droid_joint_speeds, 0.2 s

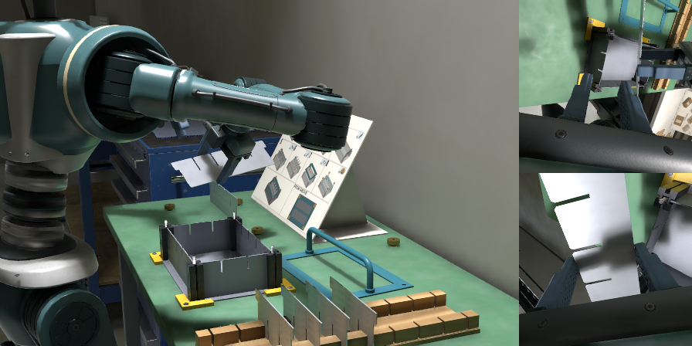R joints 74 43 -83 121 -91 54 70, 366 -4 196, -1 64 -76, 7 -76 -64, 68. L joints 79 64 -75 121 -70 66 37, 384 136 254, 1 -61 -79, -28 -76 58, 32. Torso joints 483. Base. Camera -496 -1247 529, 61 76 -23, 78 -63 -3

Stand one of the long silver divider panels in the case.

[-0.03, -0.21, 0.00, 0.05, -0.21, -0.10, 0.53, 0.47, -0.03, -0.15, 0.02, -0.12, 0.13, -0.22, 0.60, 0.71, 0.000, 0.000, 0.000, 0.00]
